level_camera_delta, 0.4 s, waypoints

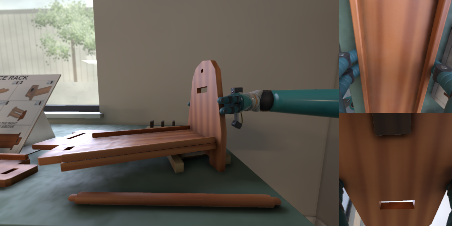R 99 8 327, -96 5 -26, 26 0 -96, 126, tips 0 -80 142, 12 82 141, -12 77 144. L -507 136 229, 0 100 0, 3 0 100, 94, tips 0 56 146, 12 -54 147, -12 -54 147. Base. Head -9 6. Camera 160, 0 10 100, 100 0 0

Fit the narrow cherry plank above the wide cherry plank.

R502503501500500500500t500531509i500481507m500477507 L501487501500500500485t500469498i500526499m500525499 B500500500
